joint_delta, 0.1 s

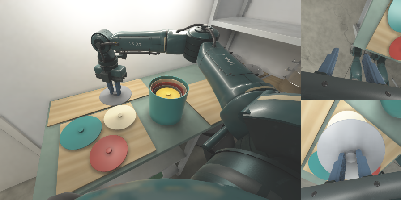R joints 99 32 -98 82 -82 88 -81, 532 -164 191, 0 1 -100, -77 -64 -1, 22. L joints 108 59 -89 107 -76 103 -130, 421 274 282, 0 0 -100, 0 -100 0, 50. Torso joints 368. Base. Head -35 42. Camera 98 -48 522, 61 -43 -67, -57 -82 0

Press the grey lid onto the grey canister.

R525572507529508533491478 L500500500501500500501500 B500500500
